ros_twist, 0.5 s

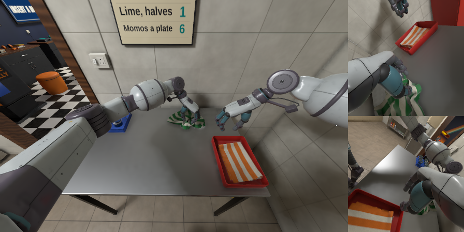R 535 -263 1086, 0 -1 -100, 9 100 -1, 38, tips 21 29 153, 29 87 154, 6 87 154. L 722 -98 953, 2 5 -100, 32 94 6, 38, tips 21 -29 153, 30 -87 155, 6 -87 155. Base. Head 0 43. Camera 166 0 1502, 73 0 -68, 0 -100 0

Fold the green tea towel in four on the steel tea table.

right_twist: {linear: {x: 0.000, y: 0.000, z: 0.000}, angular: {x: 0.00, y: 0.00, z: 0.00}}
right_gripper: {position: 0.038}
right_thumb: {thumb_x: 0.000, thumb_y: 0.000, thumb_z: 0.000}
right_index: {index_x: 0.000, index_y: 0.000, index_z: 0.000}
right_middle: {middle_x: 0.000, middle_y: 0.000, middle_z: 0.000}
left_twist: {linear: {x: 0.098, y: 0.166, z: -0.037}, angular: {x: -0.10, y: 0.02, z: -0.18}}
left_gripper: {position: 0.038}
left_thumb: {thumb_x: 0.000, thumb_y: 0.000, thumb_z: 0.000}
left_index: {index_x: 0.000, index_y: 0.000, index_z: 0.000}
left_middle: {middle_x: 0.000, middle_y: 0.000, middle_z: 0.000}
cmd_vel: {linear: {x: 0.000, y: 0.000}, angular: {z: 0.000}}
head: {pan: 0.00, tilt: 0.00}
